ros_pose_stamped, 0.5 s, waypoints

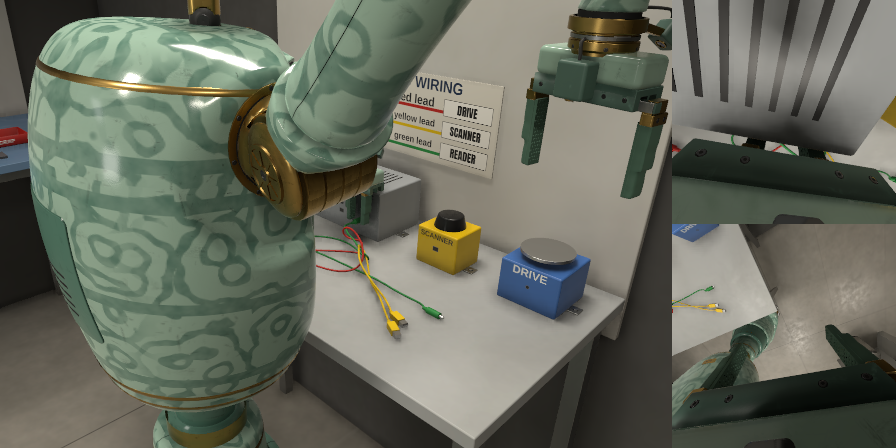R 308 -361 391, 0 0 -100, 0 -100 0, 110. L 489 268 57, 0 0 -100, 17 -98 0, 34. Base. Camera -224 -687 584, 51 75 -42, 83 -56 1
right_pose: {position: {x: 0.3078, y: -0.3612, z: 0.3910}, orientation: {x: -1.000, y: -0.001, z: 0.000, w: 0.000}}
right_gripper: {position: 0.1100}
left_pose: {position: {x: 0.4893, y: 0.2676, z: 0.0567}, orientation: {x: -0.996, y: -0.087, z: -0.002, w: 0.000}}
left_gripper: {position: 0.0336}
base: {forward: 0.0000, left: 0.0000, turn_left: 0.000}

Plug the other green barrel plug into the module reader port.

right_pose: {position: {x: 0.3075, y: -0.3615, z: 0.3911}, orientation: {x: -1.000, y: -0.001, z: 0.000, w: 0.001}}
left_pose: {position: {x: 0.4709, y: 0.2274, z: 0.0815}, orientation: {x: -0.928, y: -0.373, z: 0.000, w: 0.001}}
base: {forward: 0.0000, left: 0.0001, turn_left: 0.000}
